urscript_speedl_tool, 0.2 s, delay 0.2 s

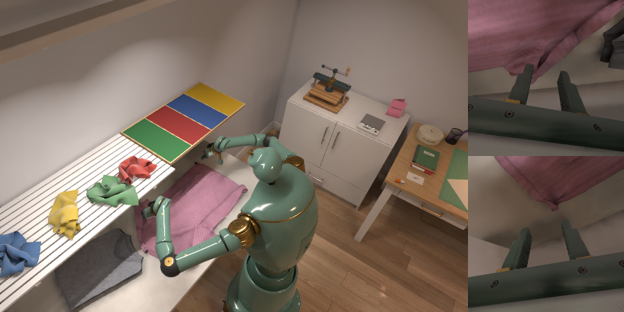R -58 1423 1417, -45 83 32, -74 -14 -66, 44. L -326 1433 986, -46 83 32, -78 -20 -60, 36. Base. Camera 2302, 5 70 71, 100 -8 0

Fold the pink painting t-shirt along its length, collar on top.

speedl(in_tool([0.000, 0.000, 0.000, 0.00, 0.00, 0.00]), a=5) # right
rq_move(154) # right
speedl(in_tool([-0.044, -0.001, 0.073, 0.08, 0.19, 0.15]), a=5) # left
rq_move(171) # left
set_base([0.000, 0.000, 0.00])
